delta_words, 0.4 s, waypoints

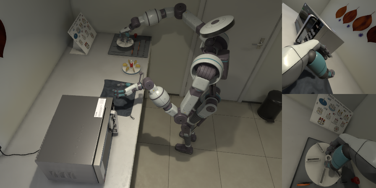R -149 1310 1990, -1 100 1, -90 -1 43, 24, tips 22 32 153, 34 76 154, 9 76 154. L -169 1247 1212, -90 26 36, 37 0 93, 56, tips 21 -20 153, 34 -96 154, 9 -96 154. Base. Camera 1439, 1 73 68, 100 -2 0

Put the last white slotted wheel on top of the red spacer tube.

R right 35 up 15 near 143 tipnear 1 ccw 8 close 14t502517496i498492497m500492497 L down 1 tipaway 0 open 1t500499500i500500500m500500500 B500500500
